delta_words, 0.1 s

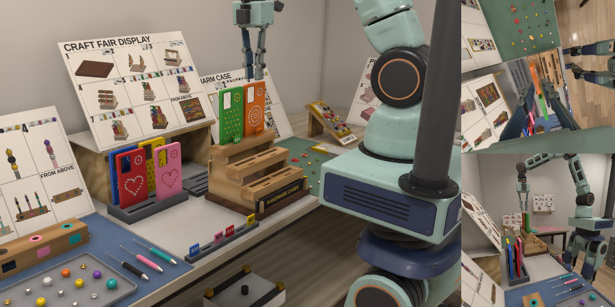R 63 232 1288, 3 100 -2, 74 -4 -68, 22. Base. Camera 575, 0 34 94, 100 0 0

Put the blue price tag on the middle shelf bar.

R left 4 up 5 near 29 tipaway 0 B500500500
